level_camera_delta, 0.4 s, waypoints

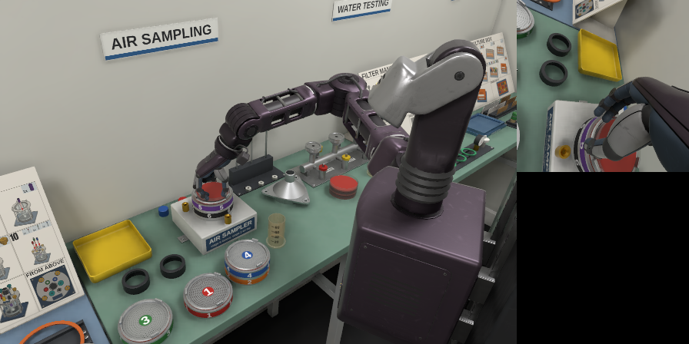R -98 555 762, 14 99 3, -99 14 -2, 29, tips 13 19 105, 20 60 105, 5 61 105, -8 34 56, -18 32 50. Base. Camera 1487, 1 54 84, 100 -1 0

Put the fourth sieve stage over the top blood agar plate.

R528560399499489466489t500505499i500496499m500495499r500500499l500501499
